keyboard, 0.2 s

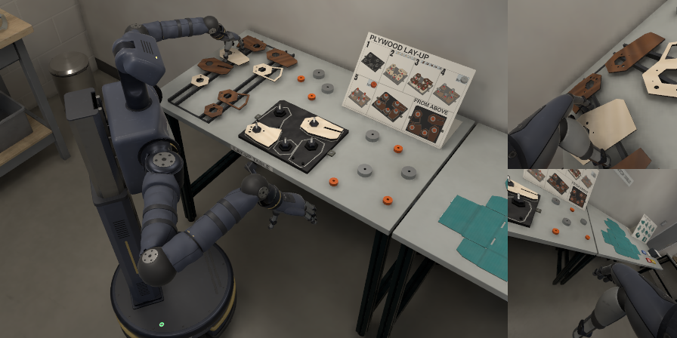R 55 1196 946, 0 100 0, 95 0 31, 96, tips 15 -12 123, 21 106 124, 4 106 125, -13 107 122, -28 104 102. L -147 1327 1995, 0 100 0, -67 1 -74, 90, tips 15 6 125, 23 -99 125, 6 -99 125, -10 -40 66, -22 -39 60. Base. Camera 1351, -3 72 69, 100 4 0

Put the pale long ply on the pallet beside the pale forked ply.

L> x11 thumb 0 -3 0 index 0 4 0 middle 0 3 0
